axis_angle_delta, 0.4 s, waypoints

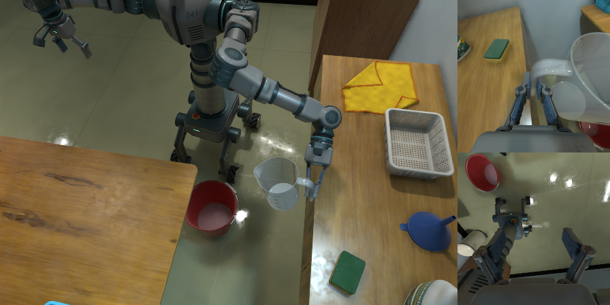R 395 -280 1026, 0 0 -100, 0 -100 0, 96. L 587 620 914, 88 9 -46, 1 -98 -18, 8. Base. Camera 965 563 1712, -46 -23 -86, -36 93 -6

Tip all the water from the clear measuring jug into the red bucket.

right position: 0.0 0.0 0.0; rotation: -0.67 -0.64 -0.38 0.2
left position: -2.7 10.5 3.2; rotation: -0.74 -0.08 0.66 11.8; gripper: 0.0
base: 0.0 0.0 0.0
